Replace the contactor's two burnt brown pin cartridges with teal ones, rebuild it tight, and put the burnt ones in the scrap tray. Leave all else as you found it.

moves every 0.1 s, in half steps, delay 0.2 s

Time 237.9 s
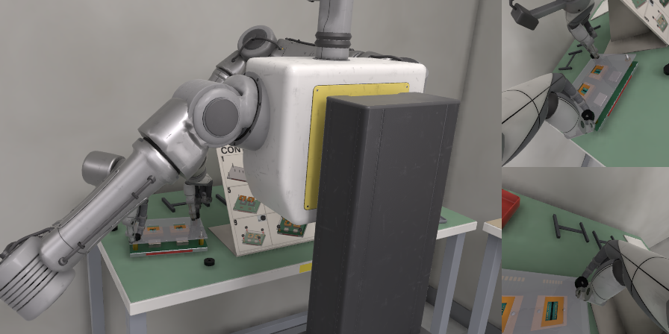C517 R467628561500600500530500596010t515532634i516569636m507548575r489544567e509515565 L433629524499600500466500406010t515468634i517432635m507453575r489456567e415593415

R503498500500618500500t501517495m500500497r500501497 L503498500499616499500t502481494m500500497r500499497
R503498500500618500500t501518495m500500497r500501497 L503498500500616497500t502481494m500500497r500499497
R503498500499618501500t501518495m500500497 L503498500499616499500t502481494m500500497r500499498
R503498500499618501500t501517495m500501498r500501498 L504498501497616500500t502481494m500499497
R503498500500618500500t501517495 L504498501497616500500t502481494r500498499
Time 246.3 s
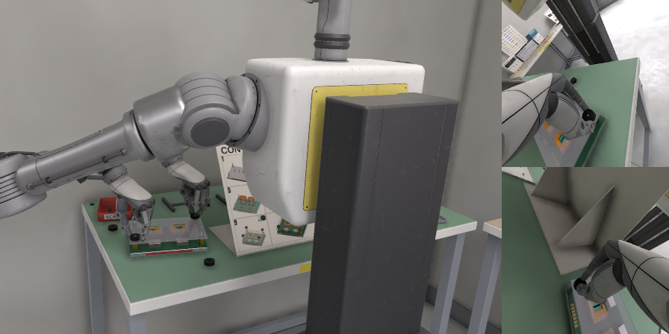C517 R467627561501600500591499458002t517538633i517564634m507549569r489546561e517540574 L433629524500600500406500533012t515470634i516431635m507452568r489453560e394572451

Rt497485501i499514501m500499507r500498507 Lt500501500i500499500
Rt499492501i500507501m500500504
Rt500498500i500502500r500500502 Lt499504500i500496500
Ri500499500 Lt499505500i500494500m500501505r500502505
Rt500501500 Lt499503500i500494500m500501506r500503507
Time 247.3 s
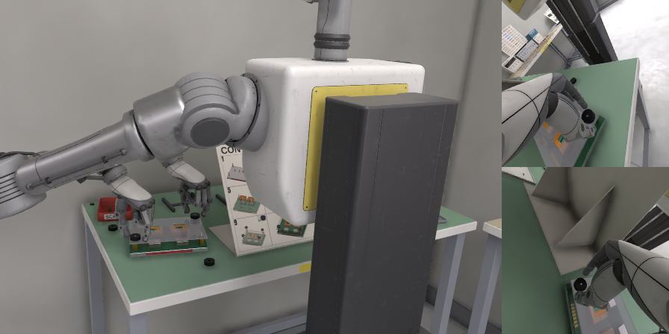C517 R467627561501600500591499458021t514525634i517577635m507547579r489543571e517540574 L432629524500600500406500533022t514476634i516423636m507452575r489456568e394572451

hold
Lm500500501
hold
R501498499500500503500
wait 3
R504514498
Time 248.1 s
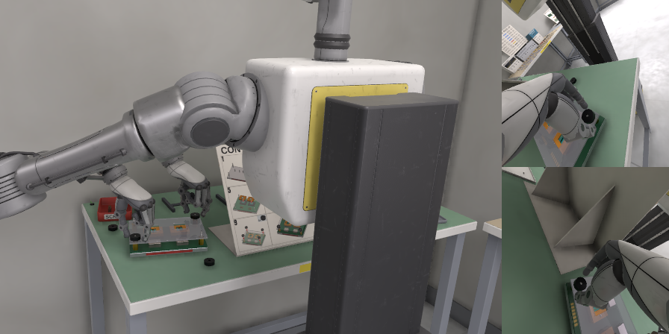C517 R467627561500600500591500458021t514525634i517577635m507547579r489543571e517540574 L432629524500600500406500533021t514476634i516423636m507453580r489456571e394572451

R506526497500492500500 L503496500500494500500
R504522496500454500500 L503496500500454500500
R503508497500410500500 L501498499500410500500
R503508491501386499500 L500500494500386500500
R501508490501380499500 L500498494501382499500
R504508496501380496500t499497501 L501498499503382500500
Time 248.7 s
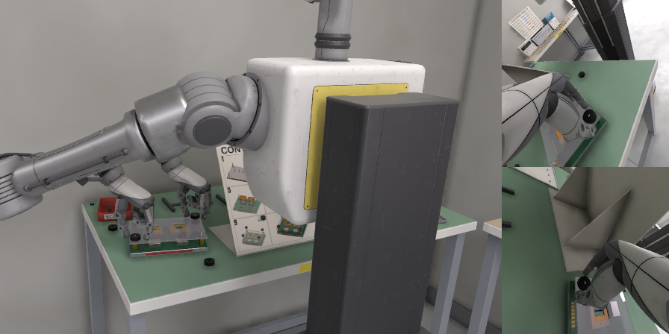C517 R467629562499600500599501487020t515526634i517577635m507547580r489543571e514538571 L433629524499600499400499503021t514476634i516423636m507453580r489456571e394571443

R504506498501388496500t499495501 L503498503503390500500e532522407
R506506497500426497500t499493502 L506496503504428498500
R506506497500470497500t499492502
L501498501501494501500
Rt499492501
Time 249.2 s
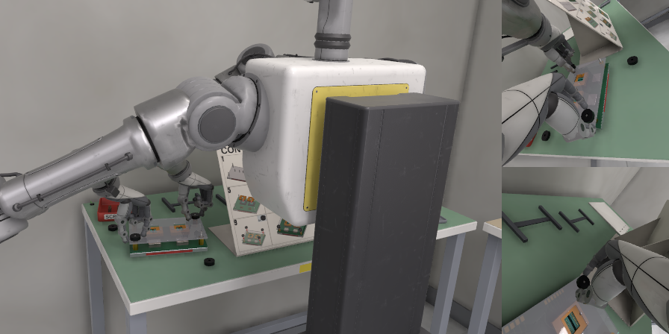C517 R467629561499600500570501571017t515529633i517577635m507547580r489543571e510525567 L432629523501600499437500423021t514476634i516423636m507453580r489456571e400573421

Rt499492501 L503498500
Rt500497501i500499500 Lt500498500i500502500
Rt500502501i500495500 Lt501495500i500506500
Lt501495500
R504508498t500503500i499495500 Lt501495500i500506500
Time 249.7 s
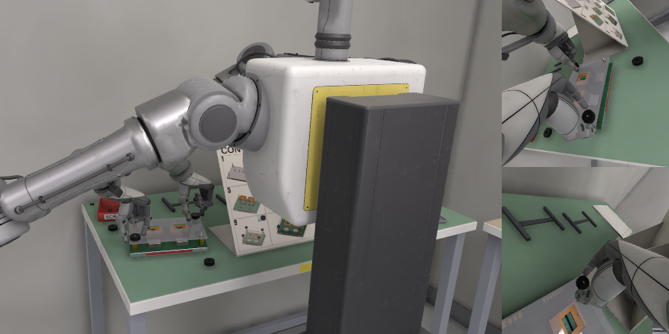C517 R467629561499600500568501573018t515528634i517577635m507547580r489543571e510525567 L433629524500600500439500421020t514475634i516424636m507453580r489456571e400574420

Rt501504500i500495500 Lt501496500i500506500
Ri500499500 Lt500496500i500506500
Lt500498499i500504499
Rt501505500i500500499 Lt501491498i502510497m500500498r500500498
Lt501484495i502516494m500500496r500500497
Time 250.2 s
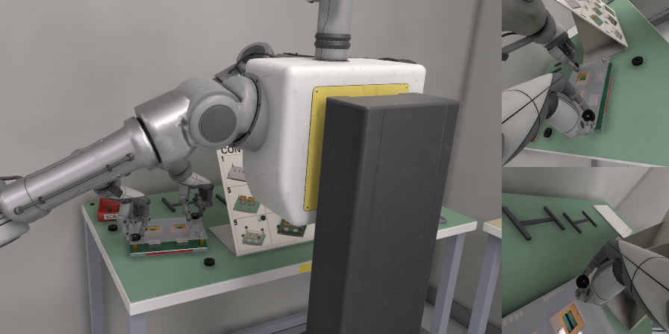C517 R467629561499600499568501573014t515530634i516573636m507547580r489543571e509525567 L433629524500600500439500421011t515470635i516431636m507453580r489456571e400574420

Rt501505500 Lt502483495i503517494r500500497
Rt501506500i499500500 Lt502482495i503518494m500500497r500500497
Lt501482495m500500497r500500497
Rt501507499 Lt501483495m500500497r500500497
Rt501508499 Lt501483495m500500497r500500497
Rt501508499 Lt501483495m500500497r500499497
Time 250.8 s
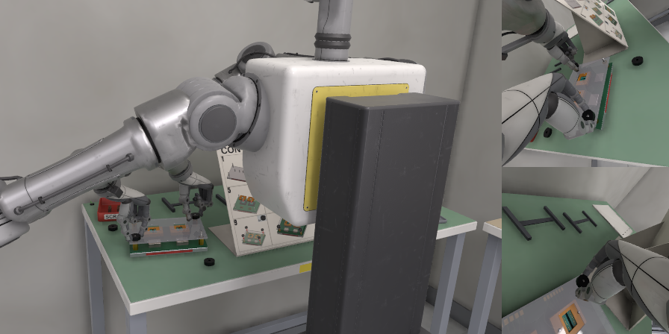C517 R466629561499600499568501573013t515531635i516574635m507547580r489543571e510524567 L432629524500600500439500421009t515468634i517432635m507453576r489456567e400574420

Lt501483495m500500497r500499497
Rt501509499 Lt501483495m500500497r500499497
Rt502509499i501500500 Lt501483495m500499497r500499498
Rt502510499 Lt501483495
Rt502511499 Lt501483495m500499498r500498499
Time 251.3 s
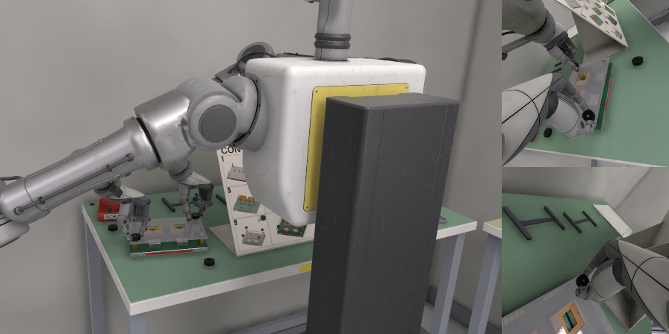C517 R466629560499600499568501573012t515532636i516574636m507547580r489543571e510524567 L432629524500600500439500421010t515468634i517432635m507453570r489455562e400574420

Rt502512499i500499500 Lt501483495
Rt502513498 Lt501483495
Rt502512496i500495499 Lt501483495
Rt502518494i501489497m500500498r500501497 Lt501483495
Rt503523491i502483495m500500496r500500497 Lt501483495
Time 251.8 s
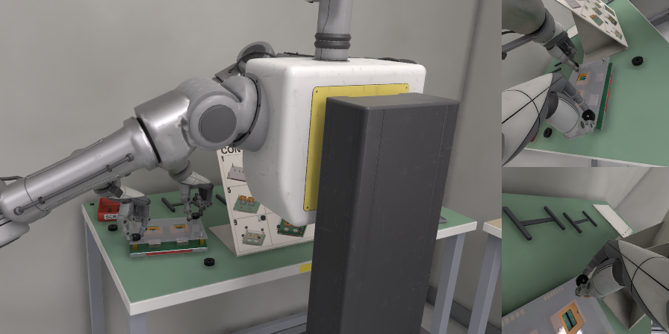C517 R466629560499600499568502573011t516534637i517575636m507547580r489543571e510524567 L432629524500600500439500421010t515468634i517432635m507452567r489453560e400574420

Rt503524492i502483495r500500497 Lt501483495
R507510504503506497500t503523492m500500497r500500497 L503498500500508500500t501483495
R507510504503546497500t503523493m500500497r500500497 L501500499500546500500t501483495
R507510504501590499500t503523492m500500497r500500497 L501500499500588500500t501483495e466466572
R506510505500614497500t503523492m500500497r500501497 L501500501500612500500t501483495
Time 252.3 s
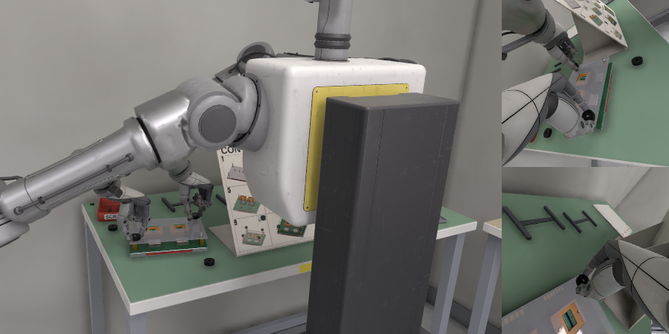C517 R466629560499600499569501572008t516536635i517573635m507547576r489544568e510525567 L432629524500600500437500422010t515468634i517432635m507452567r489453560e400574420

R504512507500618497500t503524492m500500497r500501497 L503498503499620499500t501484495
R505510510503620497500t503523492m500500497r500501497 L500498506500620500500t501483495
R506510514501612499500t503522492m500500497r500501497 L503498508500612500500t501484495
R509510514500574497500t502520493i502489497m500501498 L506496511497574500500t501485495i502511496
R512510514500530497500t502518493m500501498r500501499 L510496510497530500500t501485496i501511496
